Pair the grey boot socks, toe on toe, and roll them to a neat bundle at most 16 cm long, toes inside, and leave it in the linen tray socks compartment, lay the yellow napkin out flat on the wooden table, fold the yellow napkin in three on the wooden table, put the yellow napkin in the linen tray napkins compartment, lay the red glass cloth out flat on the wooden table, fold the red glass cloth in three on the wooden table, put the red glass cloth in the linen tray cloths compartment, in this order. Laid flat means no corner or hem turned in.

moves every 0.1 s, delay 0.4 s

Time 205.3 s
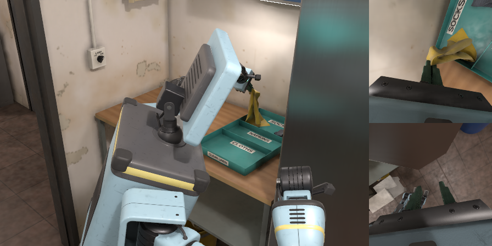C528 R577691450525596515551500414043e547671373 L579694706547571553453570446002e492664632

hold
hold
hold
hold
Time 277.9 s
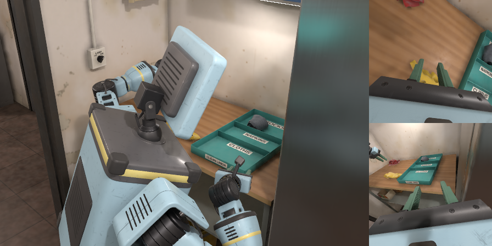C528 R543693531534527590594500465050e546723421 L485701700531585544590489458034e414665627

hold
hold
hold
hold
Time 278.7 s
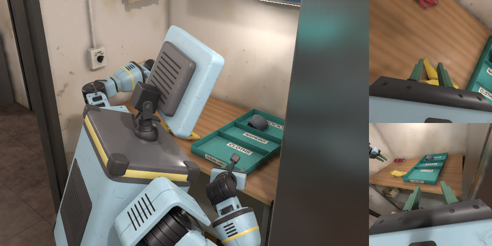C528 R540693534530527592595500469050e547723426 L475701700529585545592490461034e404665624

L505500500 B499500502
L511500499500501500500 B498501505
L515500498500502500500 B498501508
L519500498500502500500 B497501511
L525500497500503500500 B496502514
L530500496500503500500 B495502516
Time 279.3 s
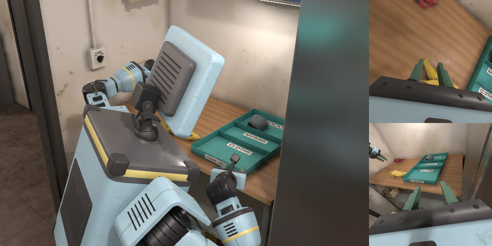C528 R540693535530527592595500469050e547723426 L476701700528585545592490461034e404665624

L532500497500504500500 B494502517
L536500496500504500500 B493502519
L539500495500504500500 B493503521
L541500495500504500500 B493503522
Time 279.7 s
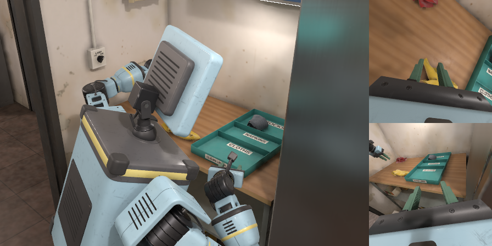C528 R537693537527527593596500472050e547723429 L476701700529585545591490461034e404666624

L542500495500504500500 B493503522
L542500495500505500500 B492503523
L541499495501505500500 B492503523
L540499495501504500500 B493502522
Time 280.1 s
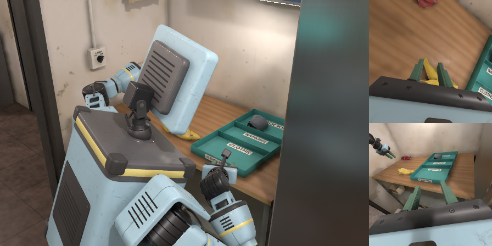C528 R531693541522527594597500477050e547723435 L476701700528585544591490461034e404667625

L539500495500504499500e529497503 B493502521
L538501496500504500500 B494502520
L533500496500504500500 B494502518
L529501496500503500500 B495502516
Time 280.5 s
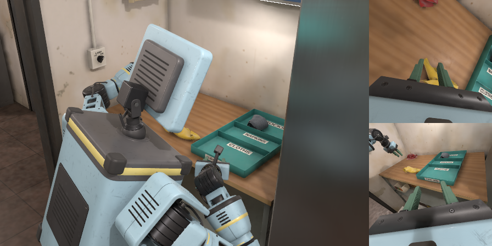C528 R523693547516527595599500484050e547723441 L476701700528585544591490461034e404668625

L525499497501503500500 B495502513
L520500498 B496502511
L515500499500501500500 B497501509
L510500499 B499501506
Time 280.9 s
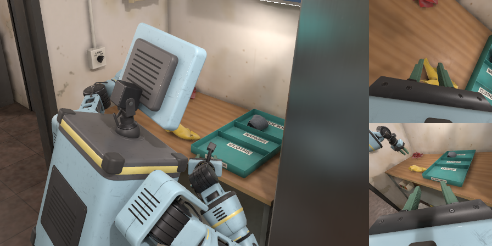C528 R515693551509527596600500491050e546723447 L476701700528585544591490461034e405667623

L506500499500501500500
L503500500
L503500499 B499501501
L504500497 B499503502
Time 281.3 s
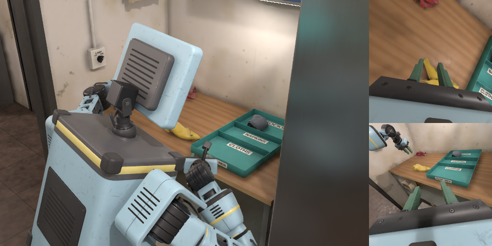C528 R511693554505527596600500494050e546723450 L475701700528585545592490461034e406667622

L505500496 B500504502
L507501496500501500500 B500505503
L511501494 B499507504
L512500492 B499508504
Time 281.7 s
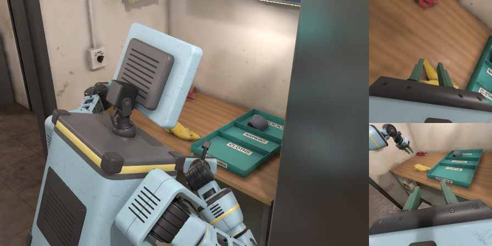C528 R511693554505527596600500495050e546723451 L476701700528585545592490461034e406667622

L512499492500501500500 B500509505
L514500492 B500510506
L518501490500501500500 B499512506
L518501489500502500500 B499513506
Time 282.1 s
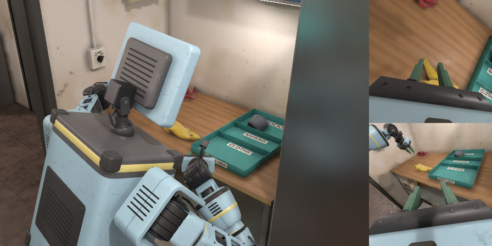C528 R509693556504527596600500496050e544723453 L476701700528585545592490461034e405667623

L518499488 B499513507
L520500488 B499513508
L523500487500502500500 B499514508
L523500486 B499515508
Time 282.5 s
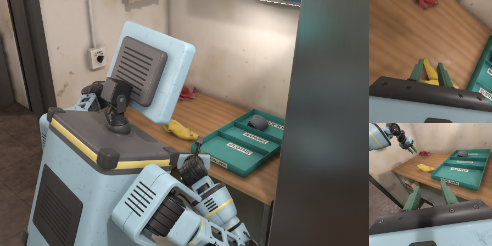C528 R504693561502527596600500497050e542723458 L476701700528585545592490461034e402667626

L522500486500502500500 B499516508
L523500486 B499517508
L524500485499502499500 B499517509
L525500485 B499516509
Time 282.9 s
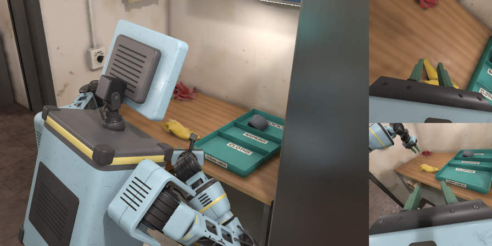C528 R498693567500527596600500500050e538723465 L476701700528585545592490461034e400668629

L524500485500502500500 B499516509
L525499484 B499517509
L524500485500502500500 B499517509
L523501486500502500500 B499516508
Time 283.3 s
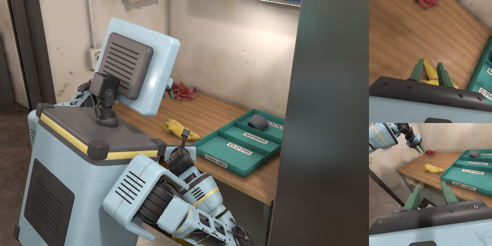C528 R491693574498527596600500502050e534723473 L476701700529585545591490461034e397668633

L523500486500502500500e515496498 B499516508
L524499486 B499516508
L522500487500501500500 B499515508
L520500487500502500500 B499514508
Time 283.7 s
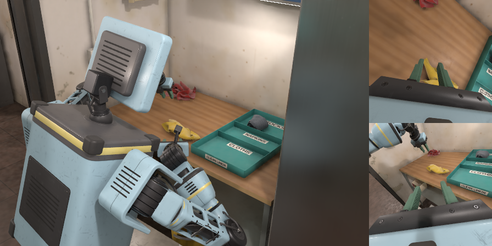C528 R484693580495527596600500505050e529723481 L476701700528585545592490461034e394668636

L519500487 B499513508
L519500488500502500500 B499513507
L518500489 B499512506
L516500491500501500500 B500511506
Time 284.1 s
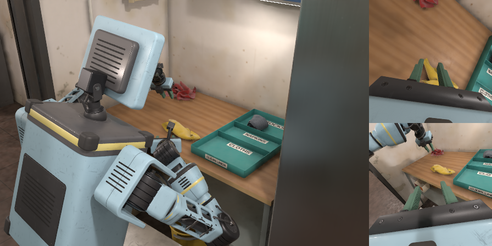C528 R476693587493527596600500507050e524723489 L476701700528585545592490461034e393666639

L514500491 B500510505
L513500492500501500500 B499509505
L511500493 B499507504
L508499495 B500506503
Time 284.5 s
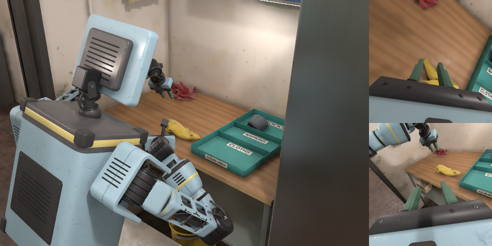C528 R470693592491527596600500510050e520723495 L475701700529585545591490461034e392666641

L508500495 B500505502
L507501497500501500500 B500504502
L503500498
L502500498 B500501501
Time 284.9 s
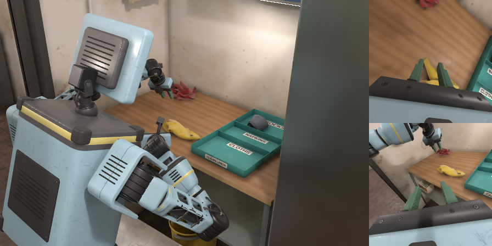C528 R466693595489527596599500511050e517723499 L475701700528585545592490461034e391666642

L503500497
L503500497 B500502500
L503500496 B500504500
L504500496 B500506500
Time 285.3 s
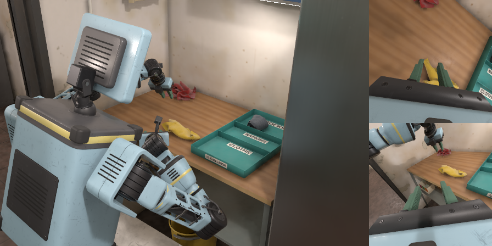C528 R464693597489527596599500512050e516723501 L475701701529585545591490461034e391666642

L504500495 B501507500
L506500494 B501509500
L507500493 B501510500
L507500492 B501511500
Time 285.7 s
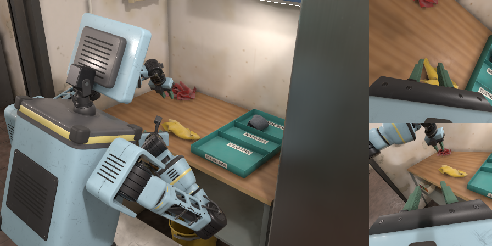C528 R464693597489527596599500512050e516723501 L476701700529585545591490461034e391666643

L508500491 B501512500
L510500490 B501513500
L510500489 B502514500
L510500489 B502515500
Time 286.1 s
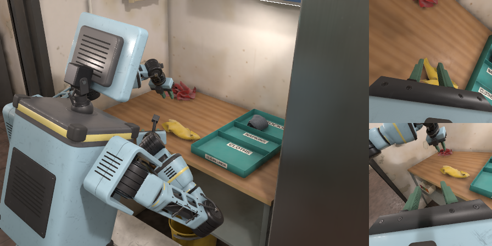C528 R461693600489527596599500512050e513723504 L476701700529585545591490461034e390666645

L510501489 B502516500
L511500488 B501516500
L511500488 B501516500
L511500488 B502516500
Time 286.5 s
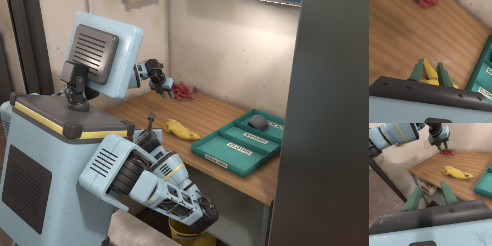C528 R457693604489527596599500512050e509723508 L476701700529585545592490461034e389666648

L511500488 B502516500
L511500489 B502516500
L511500488 B501516501
L510499488 B501515501
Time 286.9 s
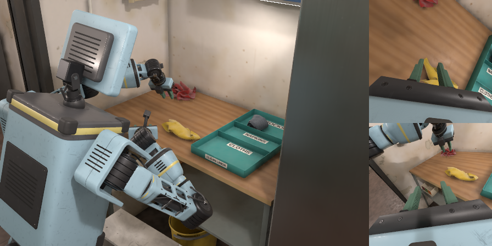C528 R453693609489527596599500512050e504723513 L476701700529585545592490461034e387666651

L509500489 B501514500
L510500490 B502513500
L509501492 B502512500
L507500493 B501511500
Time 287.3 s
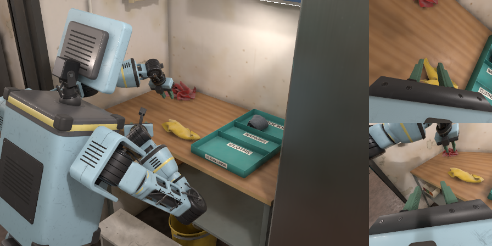C528 R448693614489527596599500512050e500723519 L476701700529585545591490461034e386665655

L506500493 B501509500
L505499493 B501508500
L505500494 B500507500
L504500496 B500505500
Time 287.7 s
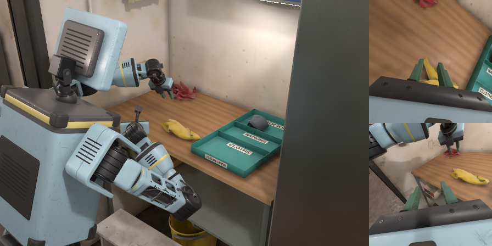C528 R443693619489527596599500512050e496723523 L476701700529585545592490461034e386665657

L502499497 B500503500
hold
hold
hold
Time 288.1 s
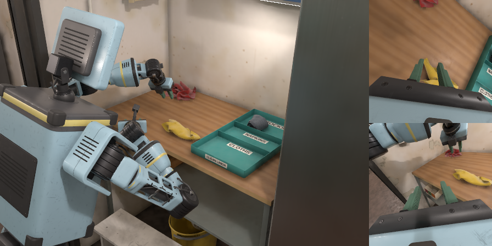C528 R441693622489527596599500512050e493723526 L475701700529585545592490461034e385665659

hold
hold
R500504500e493511500 L500505500
R500512500499500501500e482530502 L500515500499500501500e501514504
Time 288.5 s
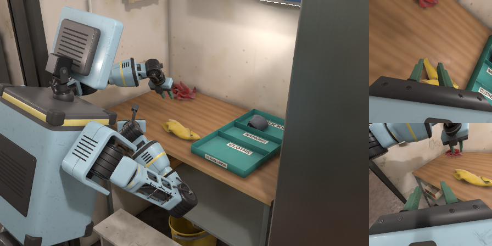C528 R440693622489527596599500512050e492723526 L475701700529585545592490461034e385665659

R500521500e475544505 L500525500e501525507
R500527501e476547504 L500527501e500530509
R501537501498500502500e483542497 L500526501e499530508
R501538501497500503500e491534495 L500521500e499527507
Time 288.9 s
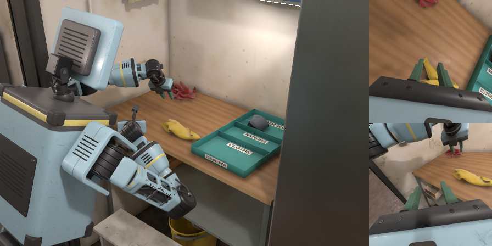C528 R440695622488527596599500512050e491725526 L475703700528585545592490461034e385666659

R501533501497500502500e496528497 L500517499e499524506
R500530500498500502500e497525498 L500516500e500522505
R500529500498500502500e498525498 L500515500e500522505
R500523500498500502500e499523503 L500511500501500499500e500520504
